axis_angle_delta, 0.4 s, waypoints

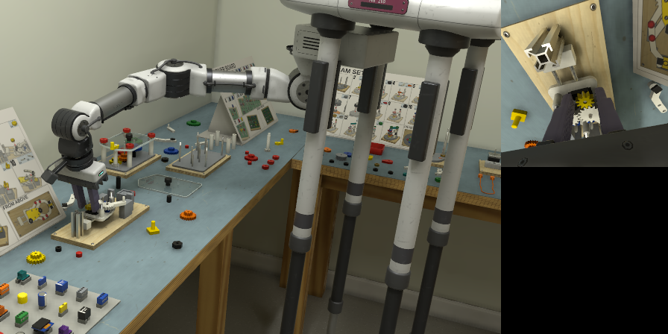R 510 527 64, 6 -27 -96, 97 23 0, 28. Base. Camera -516 1405 661, 51 -79 -34, -82 -57 9

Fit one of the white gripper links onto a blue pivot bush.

position: 0.1 -0.2 2.2
base: 0.0 0.0 0.0
